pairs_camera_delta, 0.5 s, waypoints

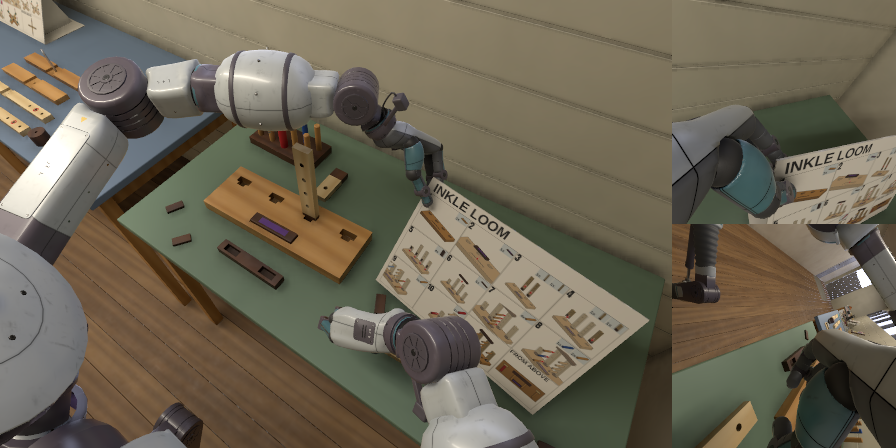R 47 196 745, 11 11 99, -98 -16 13, 25, tips 24 26 134, 25 90 135, 9 55 92. L 194 -56 783, 25 96 15, -76 29 -58, 0, tips 22 -47 152, 30 -67 154, 5 -63 153. Base. Camera 1637, -3 -59 -81

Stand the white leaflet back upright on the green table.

R: position x=+0 y=+0 z=+0 grip=+1 thumb thumb_x=+0 thumb_y=+0 thumb_z=+0 index index_x=+0 index_y=+0 index_z=+0 middle middle_x=+0 middle_y=-1 middle_z=+0 | L: position x=+16 y=-12 z=+11 rotation rx=-2.8 ry=-2.8 rz=+2.0 grip=+1 thumb thumb_x=+0 thumb_y=-11 thumb_z=-4 index index_x=+0 index_y=+8 index_z=-3 middle middle_x=+0 middle_y=+3 middle_z=-1 | base forward=+0 left=+0 turn_left=+0.0
